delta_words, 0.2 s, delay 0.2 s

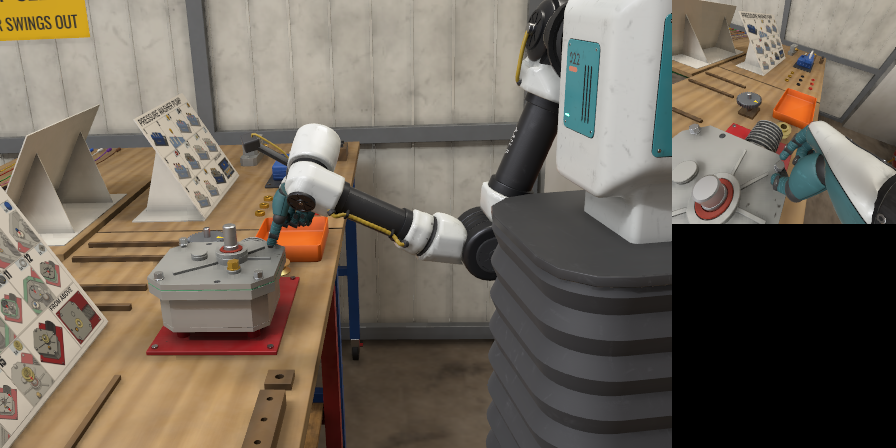R -129 423 1179, -40 92 2, 6 0 100, 12, tips 15 28 124, 15 66 125, 7 44 74, -10 40 66, -22 39 60. Base. Camera 1442, -1 32 95, 100 4 0

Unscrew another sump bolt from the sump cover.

R right 0 ccw 1 close 8t500505500i500494500m500500500r500500500l500500499 B500500500
